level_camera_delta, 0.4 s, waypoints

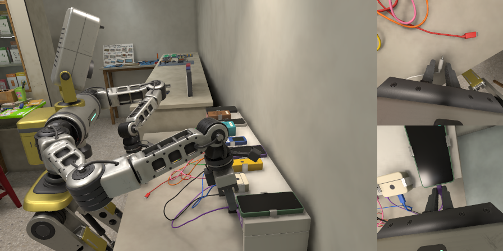R 85 456 587, 22 98 1, 5 0 -100, 11. L -217 594 943, 20 97 -17, -66 0 -75, 25. Base. Camera 610, -2 37 93, 100 6 0

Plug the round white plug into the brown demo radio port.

R498500500500500501489 L500500500499500500475 B500500500
